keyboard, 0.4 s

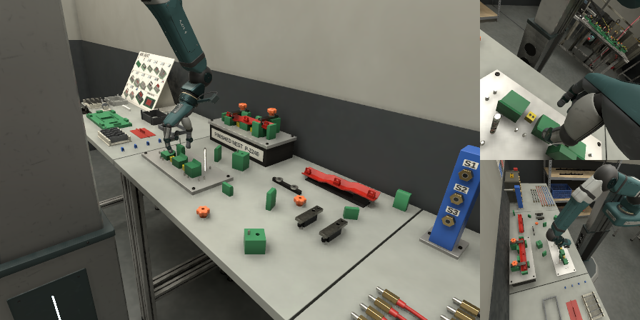R -182 375 906, 9 99 -8, -78 2 -62, 30, tips 15 16 124, 15 78 125, 6 44 74. Base. Camera 445, 1 42 91, 100 -3 0

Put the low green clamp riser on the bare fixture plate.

> d31 r23 s72 k2 e14 l2 z5 thumb 0 -4 0 index 0 4 0
